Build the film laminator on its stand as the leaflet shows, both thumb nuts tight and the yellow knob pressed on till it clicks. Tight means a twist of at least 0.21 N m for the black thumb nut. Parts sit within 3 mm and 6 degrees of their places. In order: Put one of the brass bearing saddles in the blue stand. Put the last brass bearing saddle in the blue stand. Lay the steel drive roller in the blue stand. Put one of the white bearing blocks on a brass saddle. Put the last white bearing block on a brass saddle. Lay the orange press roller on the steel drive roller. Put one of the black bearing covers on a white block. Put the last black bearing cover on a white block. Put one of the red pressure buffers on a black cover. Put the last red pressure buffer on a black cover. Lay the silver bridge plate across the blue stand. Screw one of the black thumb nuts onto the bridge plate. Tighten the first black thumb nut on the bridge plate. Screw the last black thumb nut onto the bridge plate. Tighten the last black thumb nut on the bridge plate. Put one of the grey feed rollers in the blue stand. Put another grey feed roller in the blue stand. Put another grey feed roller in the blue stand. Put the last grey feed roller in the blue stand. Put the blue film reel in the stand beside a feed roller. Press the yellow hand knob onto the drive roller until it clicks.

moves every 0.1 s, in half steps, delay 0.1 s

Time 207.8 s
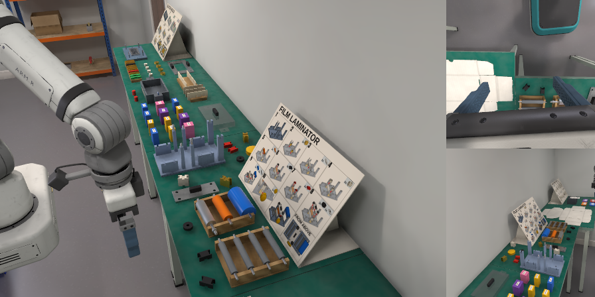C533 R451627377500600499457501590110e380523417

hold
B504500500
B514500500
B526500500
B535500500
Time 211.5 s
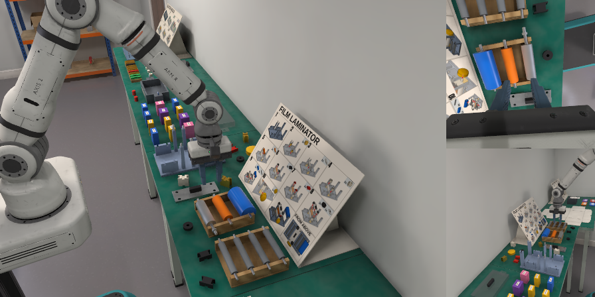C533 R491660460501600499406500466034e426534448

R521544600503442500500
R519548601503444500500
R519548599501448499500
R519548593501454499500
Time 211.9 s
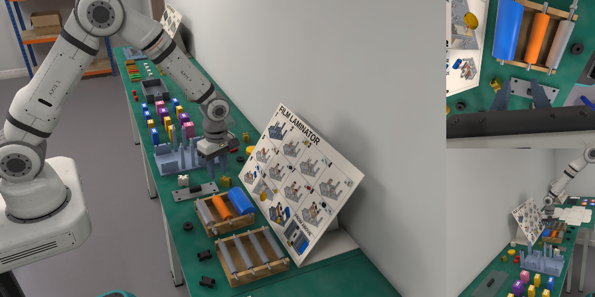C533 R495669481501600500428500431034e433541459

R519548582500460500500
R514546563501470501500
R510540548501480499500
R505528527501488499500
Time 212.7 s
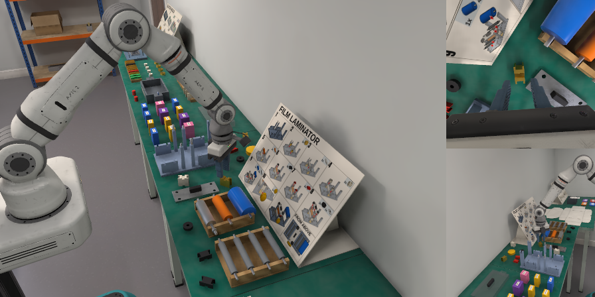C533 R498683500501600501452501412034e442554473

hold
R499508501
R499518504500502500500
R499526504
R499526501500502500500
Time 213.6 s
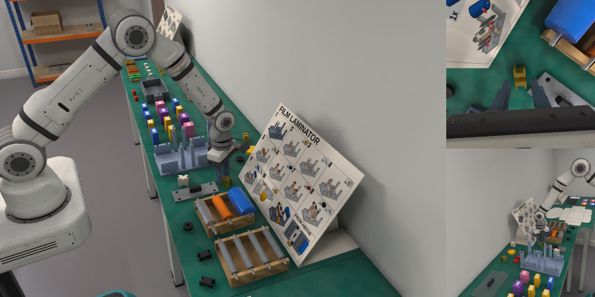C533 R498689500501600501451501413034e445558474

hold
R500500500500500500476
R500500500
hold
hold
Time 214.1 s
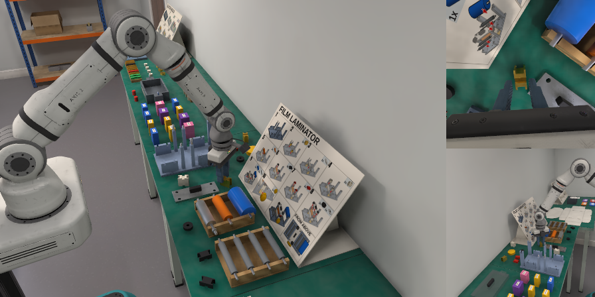C533 R498689500501600501451501413028e445558474

hold
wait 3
R500484500
R497468500500498500500
R487448507500490500500
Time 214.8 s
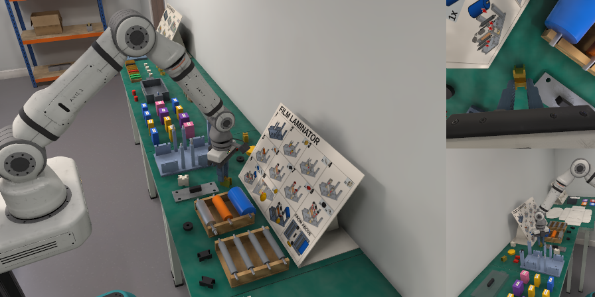C533 R498689500501600501451501413019e444558474

R475436515500480500500
R460424528500468500500
R446420537500458500500
R440418540499450501500
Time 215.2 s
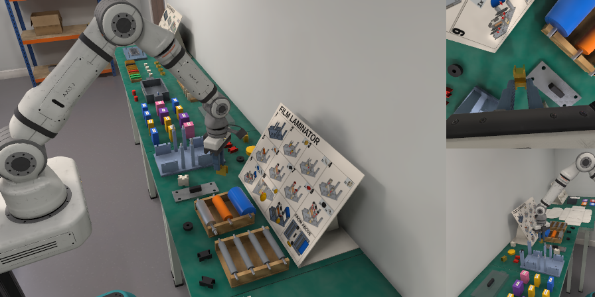C533 R494676503501600501462501407019e437549473

R440420540499446501500
R440422540501444501500
R436428541501446501500
R433446544500452500500
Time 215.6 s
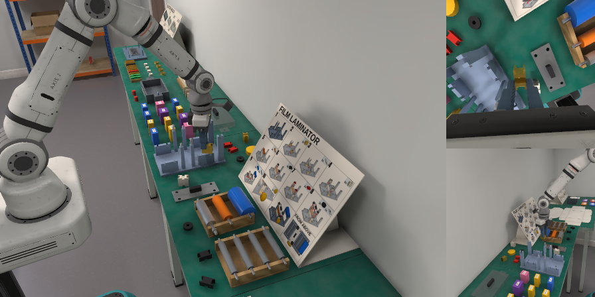C533 R481660512501600501499501400019e423539473

R433468544500460500500
R441492538500470500500
R455506529501480501500
R473516516500488503500
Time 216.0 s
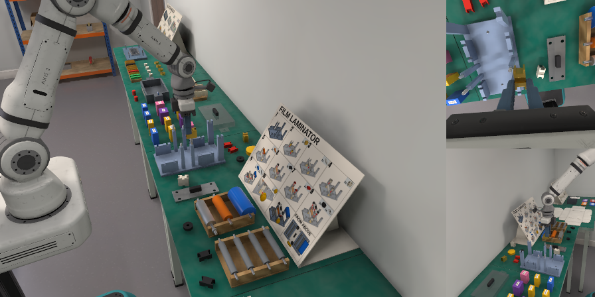C533 R467653521501600501528501404019e413534473

R490516507500494500500
R499510501
hold
R499498499
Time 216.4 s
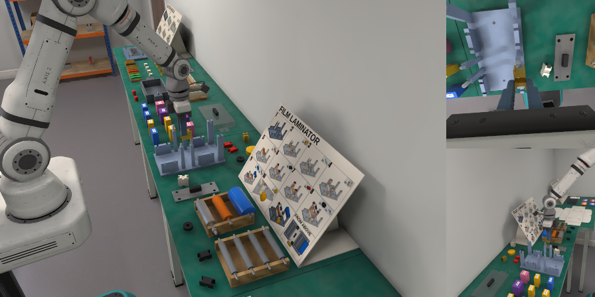C533 R464656523500600501533501406019e413534475

hold
R500500500
R499506501500498500500
R497514503
R496522502
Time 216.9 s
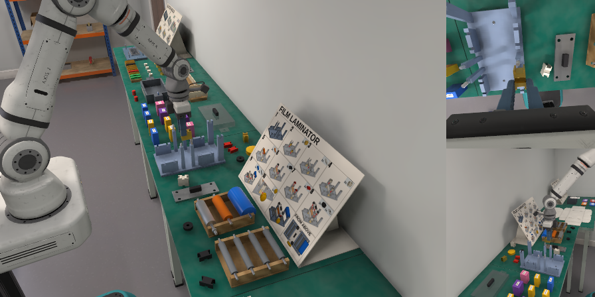C533 R463656523500600501533501406019e413535476

R497526500
R500524500
R501516501
R500506500
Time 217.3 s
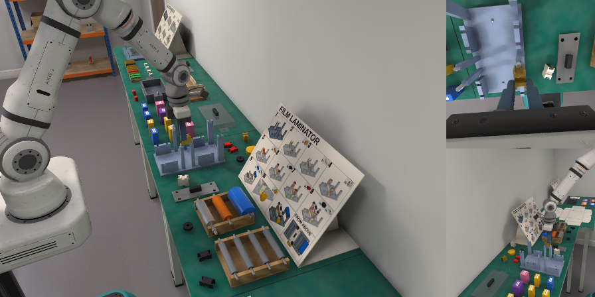C533 R463661523500600501534501406019e415536478

hold
hold
R500500500
hold
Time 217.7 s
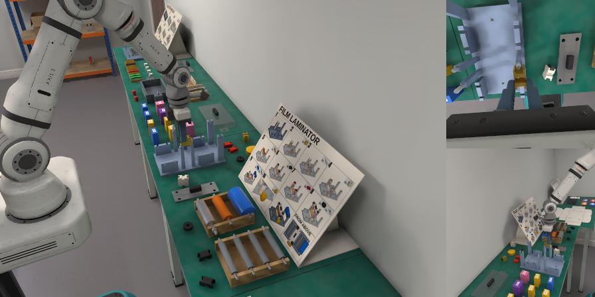C533 R463662523500600501534501406019e415537478

hold
R500500503500502500500
R500504503
R500510500
R500520500
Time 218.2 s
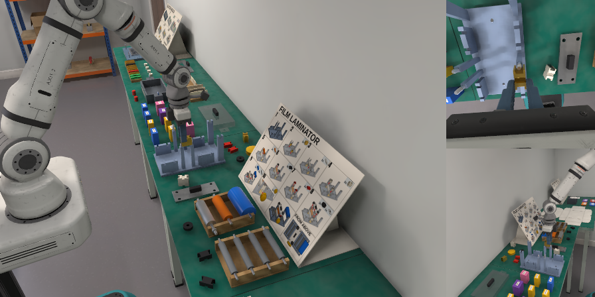C533 R463663524500600501533501406019e416537479

R500530500
R500546500
R499558499
R499564499
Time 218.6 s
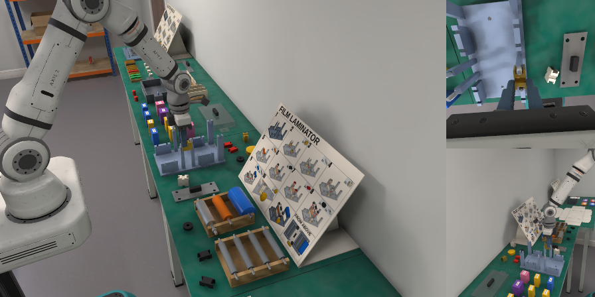C533 R463669524500600501533501406019e418540481

R499564499
R499556499
R500546500
R500530500
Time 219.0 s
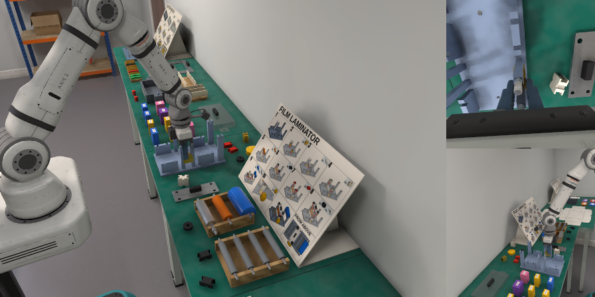C533 R463682523500600501533501406019e424547487

R500518500
R500506500
hold
hold
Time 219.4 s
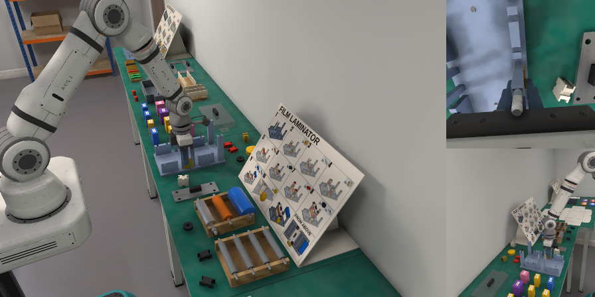C533 R463687523500600501533501406019e426550489

hold
R500500500500500500514
R500500500500500500509
hold
hold
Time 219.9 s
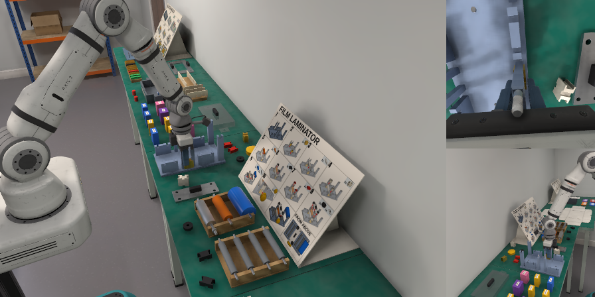C533 R463687524500600501533501406028e426550489

R500492500
R500476500
R500454500
R499432499
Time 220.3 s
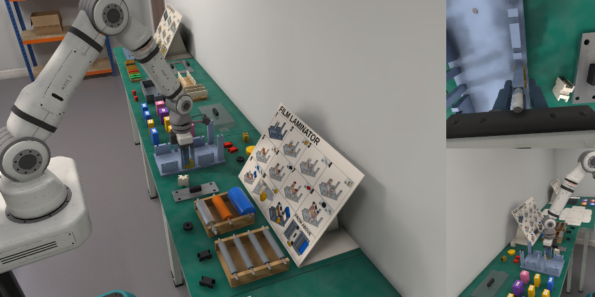C533 R463685524500600501533501406028e426549488

R500414500
R500406500
R504414504501504501500
R512430511501512501500
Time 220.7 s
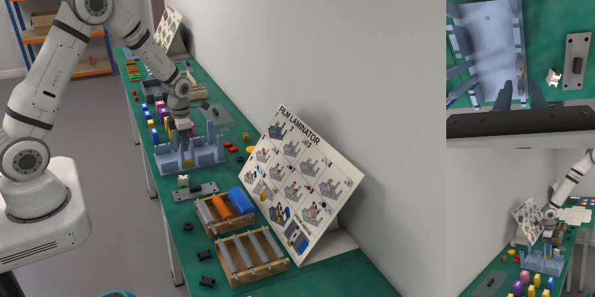C533 R463669524501600501533501406028e418540481

R527450526501522501506
R548468546504534501500
R564486561506546503500
R572498566506556503500
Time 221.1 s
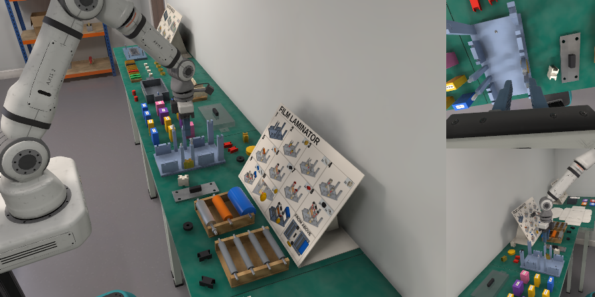C533 R468657529500600503519503402032e417538479

R571506565507560504500
R569508561507560504500
R566510555507560504500
R563510552507560504500
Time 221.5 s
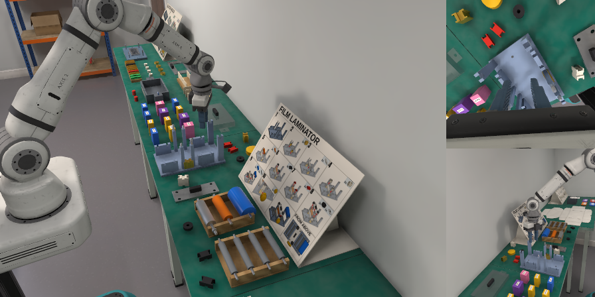C533 R483658541499600508478507403034e425547486

R562512551509560505500
R563514549509558505500
R563518547507558507500
R563522547506560508500
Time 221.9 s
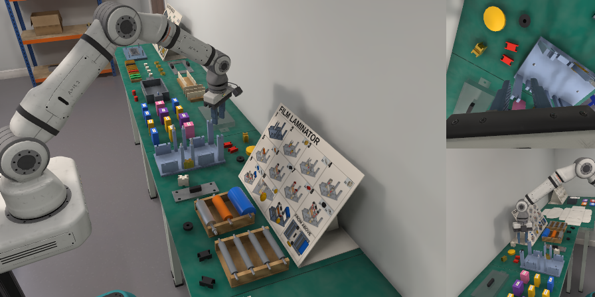C533 R495660550499599512444510418034e434558491

R568528545507560510500
R570534545507560510500
R570544539507558510500
R566556532507554510500
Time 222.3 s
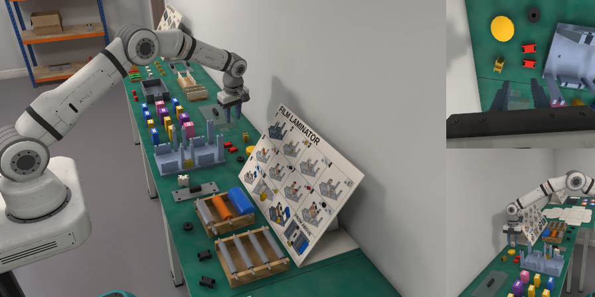C533 R510666560499599517412507453034e443574496

R553562523506544508500
R539560515504534507500
R523548508504522504500
R511532503503514503500
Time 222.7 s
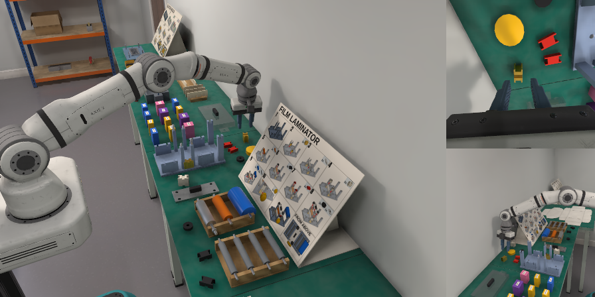C533 R521678565498598521401502483034e450595499

R503518500
hold
hold
hold
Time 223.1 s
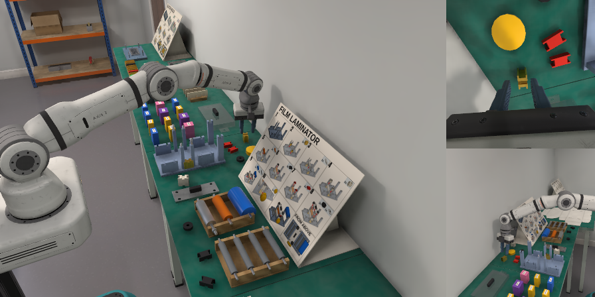C533 R522683565498598522401501490034e451600499

hold
R497508503
R494518506501502499500
R494528506
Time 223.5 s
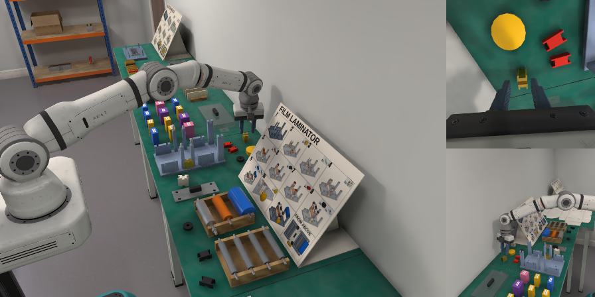C533 R522683565498598522401501490034e451600499

R497528503
R499524501
R500514500
R499506499
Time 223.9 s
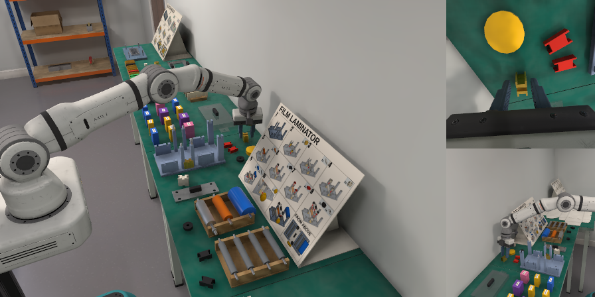C533 R522689566499597523400501490034e451602500

hold
R500500500
R500500500500500500476
hold
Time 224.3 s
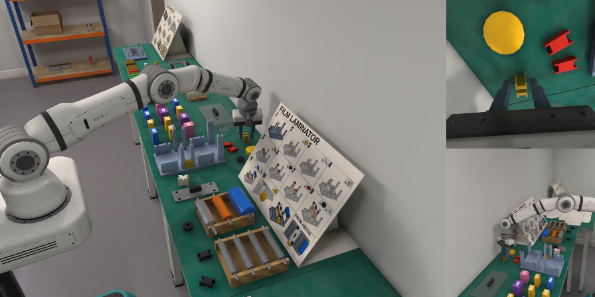C533 R522689566499597523400501490034e451603500

hold
hold
hold
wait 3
R500482500
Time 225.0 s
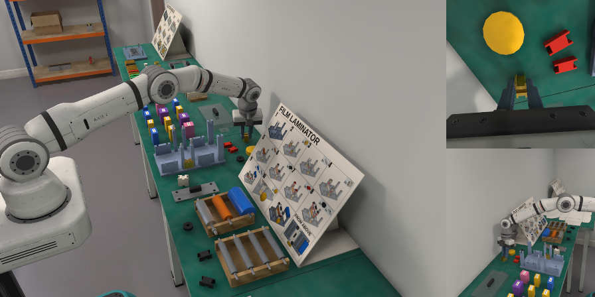C533 R521690566499597523400501490019e452603500

R499464499499496499500
R487436493497482497500
R473420488494466497500
R459408483493452496500
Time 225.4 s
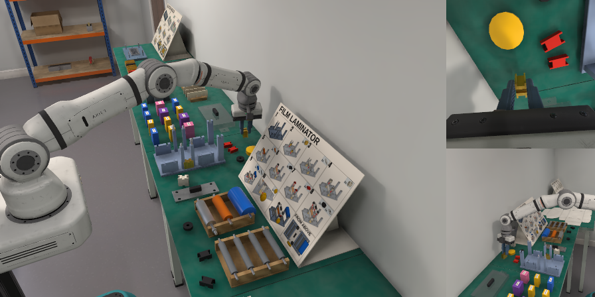C533 R521683565499598522401502486019e451598499

R446412479493444496500
R441422477493438496500
R440430479493436499500
R439440483494436500500
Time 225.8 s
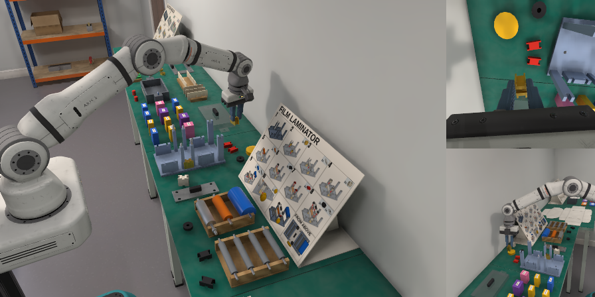C533 R510664562494599515416504445019e445579497

R439446486494438500500
R433454486496438502500
R429460485497436503500
R423470485499436504500
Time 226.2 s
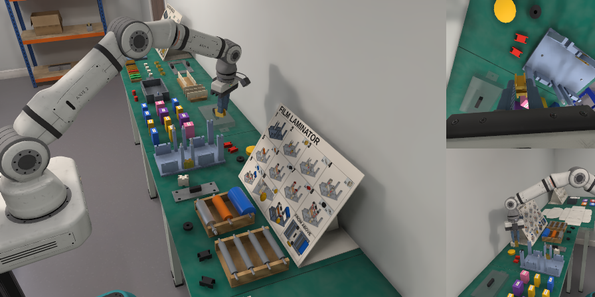C533 R497654559489599508448501415019e438567496

R420476485499438504500
R415484485497438506500
R412490485499438507500
R406498485500440508500
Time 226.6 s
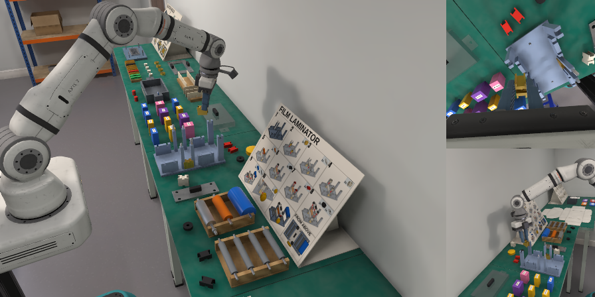C533 R480650557484599501490499400019e429557495

R408508484503444508500
R419518486502456507500
R439526489500468506500
R464526494500480506500
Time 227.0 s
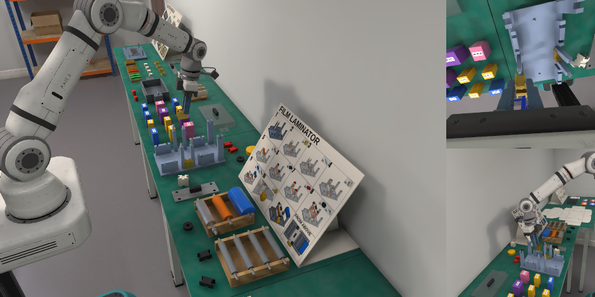C533 R462653554480598495526501403019e421550494

R483520498500488503500
R496510499
R499502499500498500500
hold
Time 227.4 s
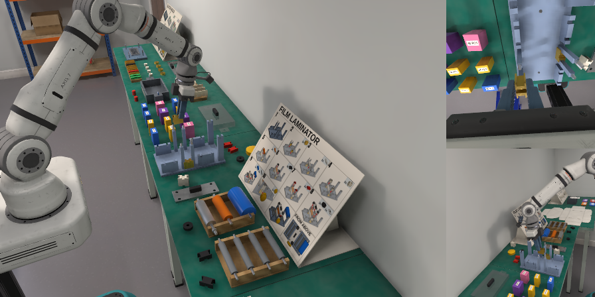C533 R459656554479598494533501406019e420550495

hold
R499506501
R497516500
R497524500
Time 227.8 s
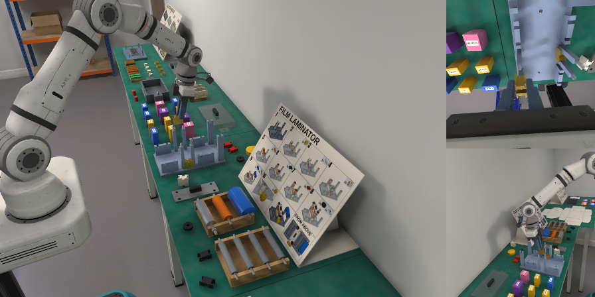C533 R458657554479598494533501406019e420551496

R499526499
R500522500
R500514500
R500506500
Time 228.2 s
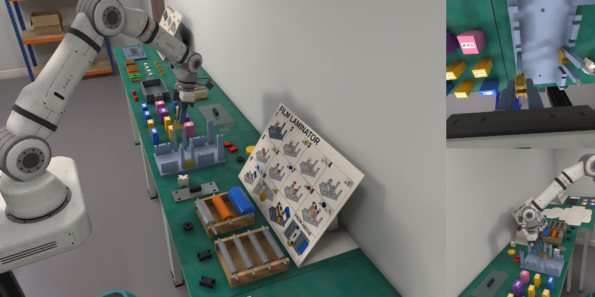C533 R458662554479597494533501406019e421553497

hold
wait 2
R500502500
R500506500
R500518500
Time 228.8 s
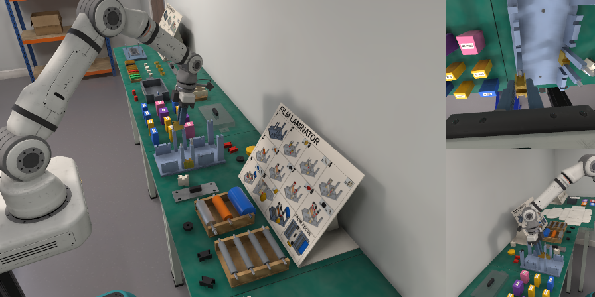C533 R458663554479598494533501406019e421553497

R500530500
R500548500
R500560500
R500566500
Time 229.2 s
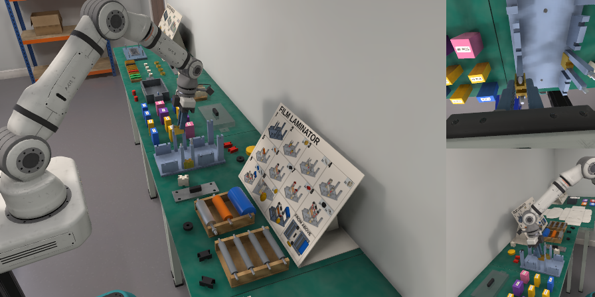C533 R458669554478597493533501406019e423556499

R500564500
R500556500
R500546500
R500532500
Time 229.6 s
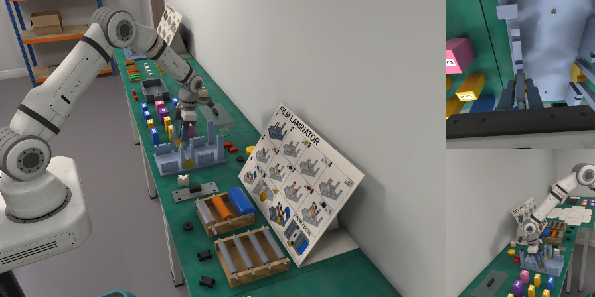C533 R458682554478597493533501406019e426563503

R500520500
hold
hold
hold
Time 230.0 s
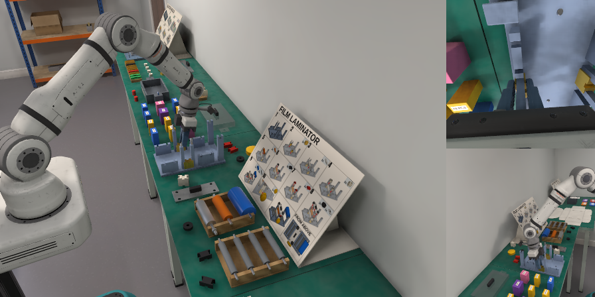C533 R458687554479597493533501406019e427566505

R501500499500500500515
R501500499500500500509
hold
R500500500
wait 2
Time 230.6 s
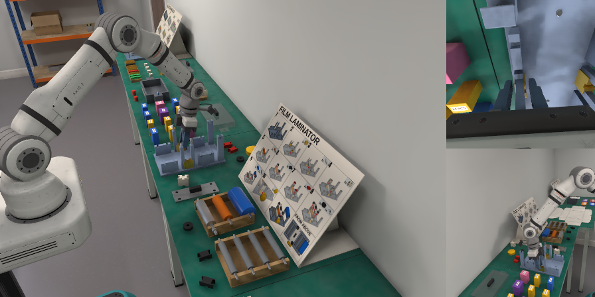C533 R458687554479597494533501406028e428566505

R500490500
R500474500
R500450500
R499428499
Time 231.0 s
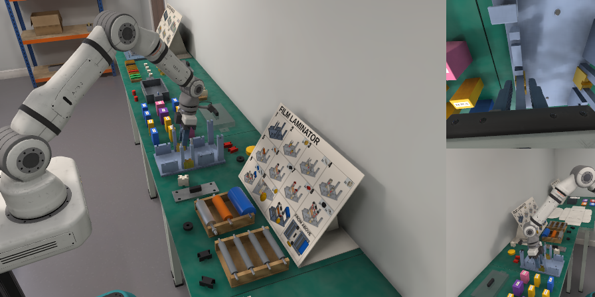C533 R458684554479597494533501406028e427565504

R499414499
R501410499
R503420491500502500500
R505438480499508499500
